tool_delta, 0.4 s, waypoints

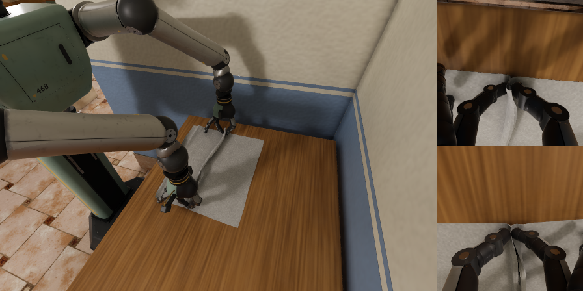R -134 621 340, 1 100 0, -94 1 33, 0, tips 0 -8 145, 23 97 134, 0 9 147, -23 96 134. L -8 621 688, -2 100 -6, 94 0 -34, 0, tips 0 9 146, 23 -86 142, 0 -7 147, -23 -83 143. Camera 641, -4 72 69, 100 6 0

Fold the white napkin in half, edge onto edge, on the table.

R499507449497500500500t500515493i500491506m500479490r500491506 L497491449503497500501t500484493i500505502m500521489r500504502
